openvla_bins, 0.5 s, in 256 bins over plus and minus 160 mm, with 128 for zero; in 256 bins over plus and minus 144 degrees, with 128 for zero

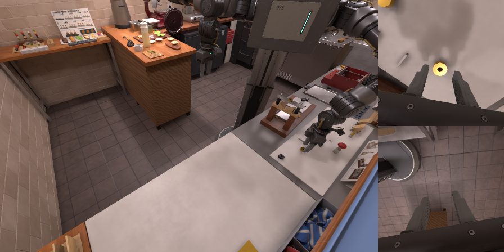R 88 -286 846, 0 71 71, -72 49 -49, 42. L 629 110 843, -1 71 71, -41 64 -65, 44. Base. Camera 1580, 0 -70 -71

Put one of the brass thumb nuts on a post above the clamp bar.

128 128 128 128 128 128 96 127 139 141 128 128 128 102 128 128 128
